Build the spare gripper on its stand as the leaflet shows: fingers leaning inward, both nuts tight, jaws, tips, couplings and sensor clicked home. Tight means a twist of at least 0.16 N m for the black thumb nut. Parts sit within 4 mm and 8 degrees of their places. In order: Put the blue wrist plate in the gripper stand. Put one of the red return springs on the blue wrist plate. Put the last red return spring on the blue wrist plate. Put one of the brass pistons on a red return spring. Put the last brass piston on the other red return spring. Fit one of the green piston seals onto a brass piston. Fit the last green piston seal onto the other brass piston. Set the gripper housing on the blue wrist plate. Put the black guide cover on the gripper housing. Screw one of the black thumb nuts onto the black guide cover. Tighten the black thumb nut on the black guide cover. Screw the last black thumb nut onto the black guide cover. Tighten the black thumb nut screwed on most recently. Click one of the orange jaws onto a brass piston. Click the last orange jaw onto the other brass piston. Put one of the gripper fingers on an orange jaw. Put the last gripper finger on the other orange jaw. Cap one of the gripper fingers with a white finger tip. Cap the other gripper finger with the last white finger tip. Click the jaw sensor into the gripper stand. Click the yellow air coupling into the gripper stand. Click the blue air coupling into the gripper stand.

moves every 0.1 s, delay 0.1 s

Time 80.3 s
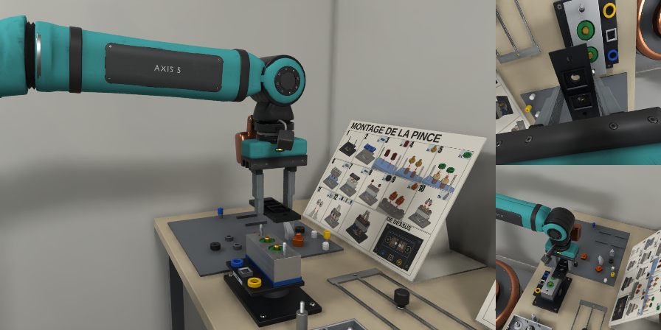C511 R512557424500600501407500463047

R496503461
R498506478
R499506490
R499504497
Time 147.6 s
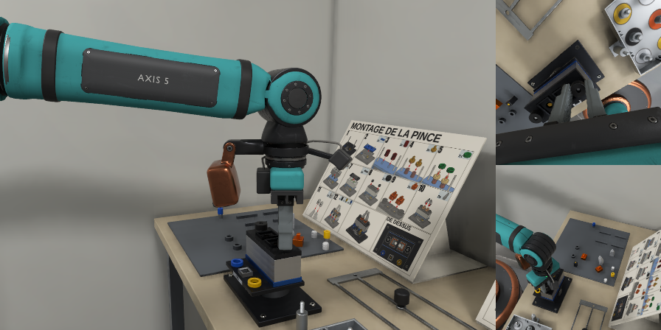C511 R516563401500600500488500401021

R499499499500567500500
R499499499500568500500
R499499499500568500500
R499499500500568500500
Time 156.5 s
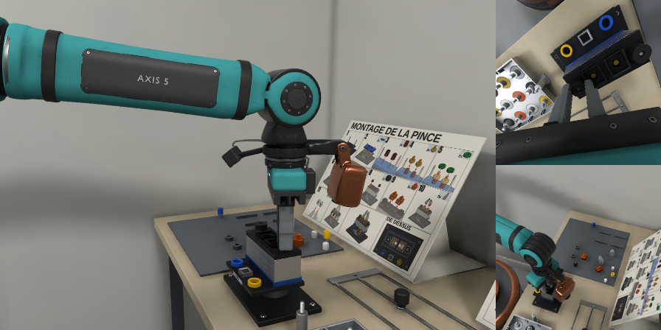C511 R515563401500600500507500600021

R499499500500568500500
R499499500500568500500
R499499500500568500500
R499499500500568500500
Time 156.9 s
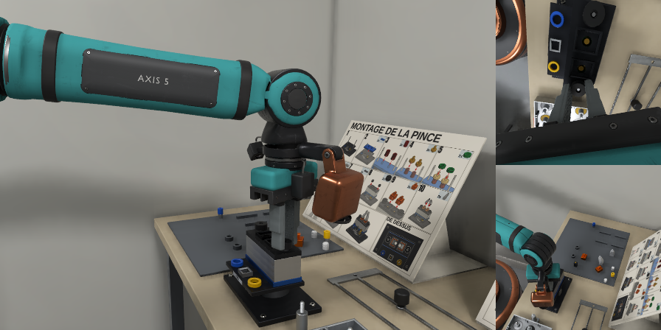C511 R515563401500600500577500563021

R499499500500568500500
R499499500500568500500
R499499500500568500500
R499499500500568500500
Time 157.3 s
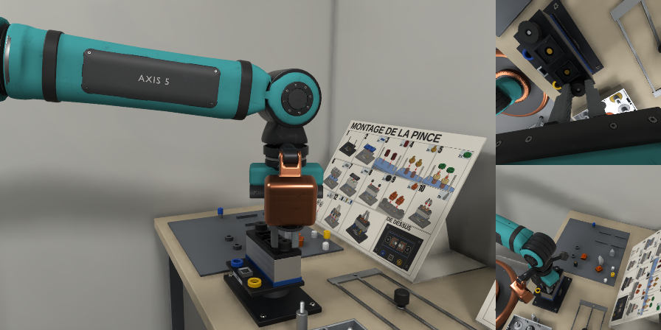C511 R516563401500600500599500487021

R499499500500568500500
R499499500500560500500
R499499500500539500500
hold
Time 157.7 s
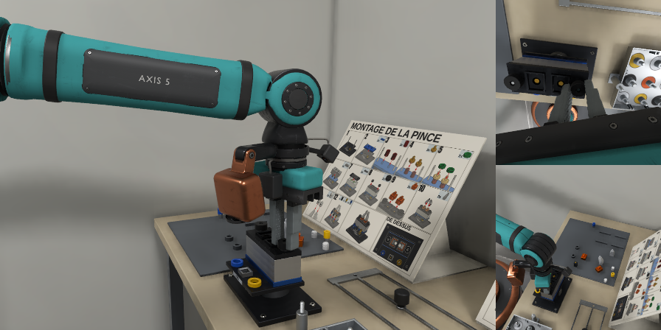C511 R516563401500600500560500420021

hold
hold
hold
R499499500500500500514
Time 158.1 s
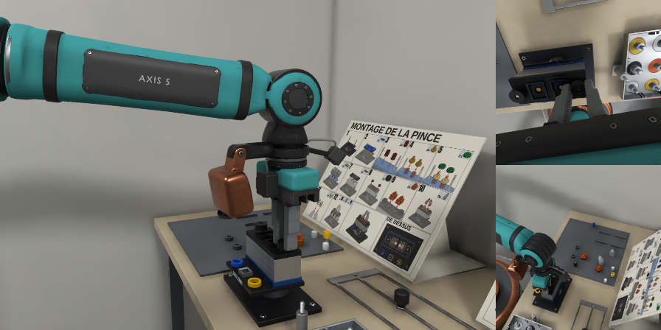C511 R516563401500600500547500412021

R499499500500500500509
R499499500500499500500
R499499500500482500500
R499499500500460500500
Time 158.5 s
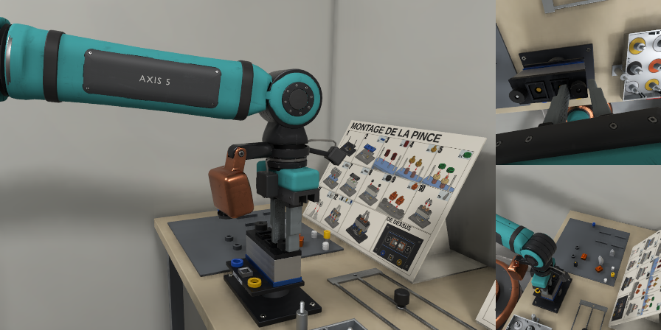C511 R516563401500600500547500412030

R499499500500443500500
R498499500500435500500
R498499500500433500500
R498498500500432500500
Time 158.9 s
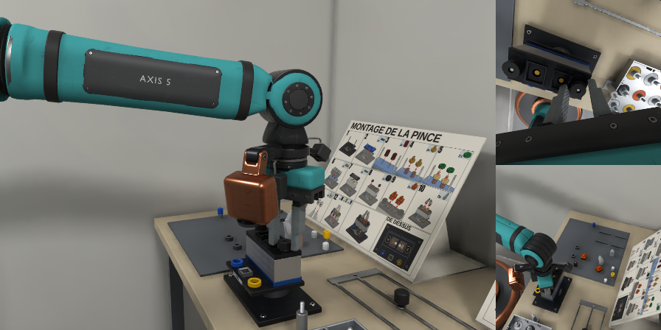C511 R516563401499600500587500451030

R499498500500433500500
R499499500500433500500
R499499500500433500500
R498499499501433499500
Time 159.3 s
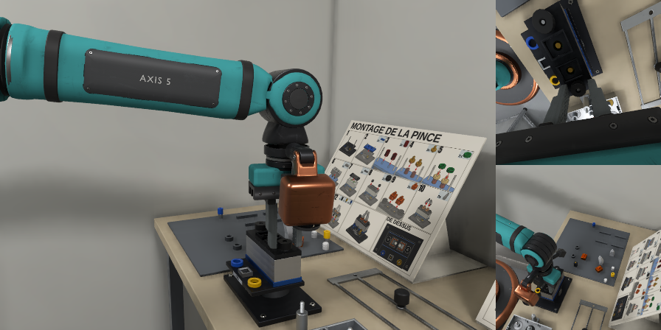C511 R516563401499600500596501529030

R498499499501433499500
R498499499501433500500
R499499500500432500500
R499499500500432500500
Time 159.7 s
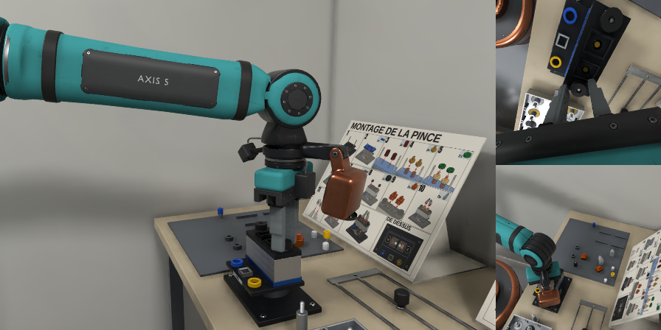C511 R515563401500600500546500589030

R499498500500432499500
R499498499500434499500
R499498499500451500500
R499499500500473500470
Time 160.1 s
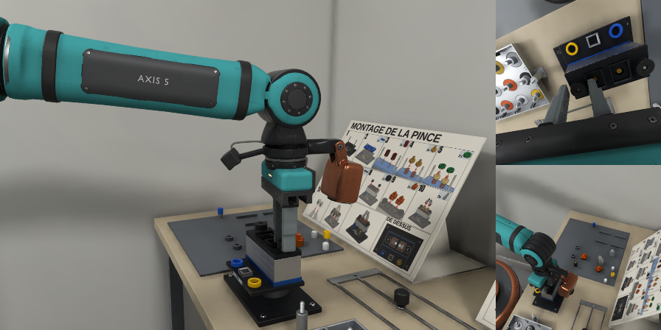C511 R515563401500600500467500594030

hold
hold
hold
R499499500500502500500
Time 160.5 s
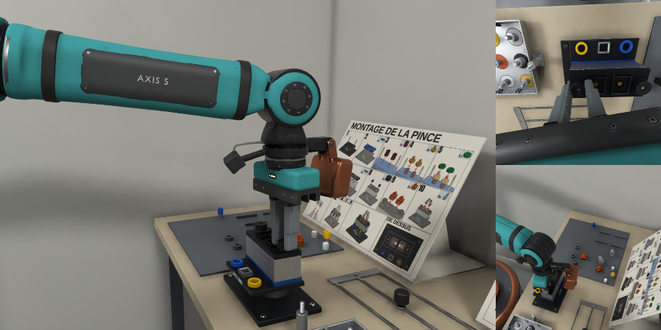C511 R515563401500600499445500584021

R499499500501518500500
R499499500501539500500
R499499500500556500500
R499499500500564500500
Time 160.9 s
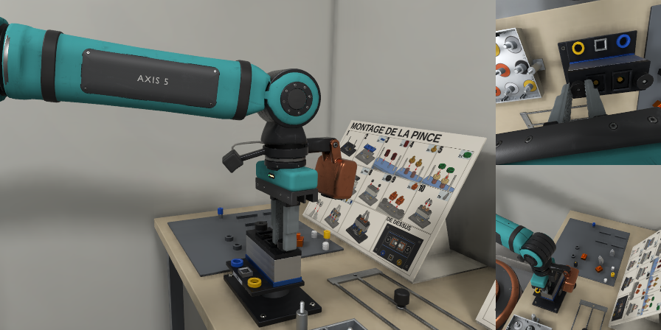C511 R515563401500600500455500589021

R499499500500566500500
R499499500500567500500
R499499500500567500500
R499499500500567500500
